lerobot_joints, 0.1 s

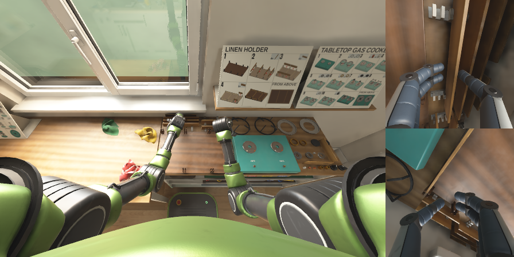R joints -11 2 106 -35 -78 -123, 544 -200 920, 14 0 -99, -68 72 -10, 19, tips 0 -19 145, 12 18 146, -12 18 147. L joints -15 16 70 -23 -34 -152, 673 95 833, 27 0 -96, 96 0 27, 27, tips 0 24 146, 12 -19 147, -12 -20 147. Torso joints 697. Base. Head 0 58. Camera 103 0 1688, 53 0 -85, 0 -100 0
{"right_j1.pos": -10.7, "right_j2.pos": 2.1, "right_j3.pos": 105.8, "right_j4.pos": -35.0, "right_j5.pos": -77.6, "right_j6.pos": -122.6, "right_grip.pos": 15, "right_thumb_x.pos": 0.0, "right_thumb_y.pos": -18.6, "right_thumb_z.pos": 145.3, "right_index_x.pos": 11.5, "right_index_y.pos": 17.6, "right_index_z.pos": 146.5, "right_middle_x.pos": -11.5, "right_middle_y.pos": 17.8, "right_middle_z.pos": 146.7, "left_j1.pos": -15.2, "left_j2.pos": 16.0, "left_j3.pos": 70.4, "left_j4.pos": -23.0, "left_j5.pos": -33.5, "left_j6.pos": -152.0, "left_grip.pos": 21, "left_thumb_x.pos": 0.0, "left_thumb_y.pos": 24.1, "left_thumb_z.pos": 145.8, "left_index_x.pos": 11.5, "left_index_y.pos": -19.5, "left_index_z.pos": 146.6, "left_middle_x.pos": -11.5, "left_middle_y.pos": -19.6, "left_middle_z.pos": 146.5, "t1.pos": 697.3, "forward.pos": 0.0, "left.pos": 0.0, "turn_left.pos": 0.0, "pan.pos": -0.1, "tilt.pos": 58.0}

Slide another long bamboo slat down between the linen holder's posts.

{"right_j1.pos": -10.7, "right_j2.pos": 2.1, "right_j3.pos": 105.8, "right_j4.pos": -35.0, "right_j5.pos": -77.6, "right_j6.pos": -122.6, "right_grip.pos": 15, "right_thumb_x.pos": 0.0, "right_thumb_y.pos": -18.5, "right_thumb_z.pos": 145.3, "right_index_x.pos": 11.5, "right_index_y.pos": 18.5, "right_index_z.pos": 146.4, "right_middle_x.pos": -11.5, "right_middle_y.pos": 18.0, "right_middle_z.pos": 146.5, "left_j1.pos": -15.2, "left_j2.pos": 16.1, "left_j3.pos": 69.2, "left_j4.pos": -23.6, "left_j5.pos": -32.5, "left_j6.pos": -151.2, "left_grip.pos": 21, "left_thumb_x.pos": 0.0, "left_thumb_y.pos": 24.0, "left_thumb_z.pos": 145.9, "left_index_x.pos": 11.5, "left_index_y.pos": -20.0, "left_index_z.pos": 146.2, "left_middle_x.pos": -11.5, "left_middle_y.pos": -19.8, "left_middle_z.pos": 146.8, "t1.pos": 697.3, "forward.pos": 0.1, "left.pos": 0.0, "turn_left.pos": 0.0, "pan.pos": -0.1, "tilt.pos": 58.0}
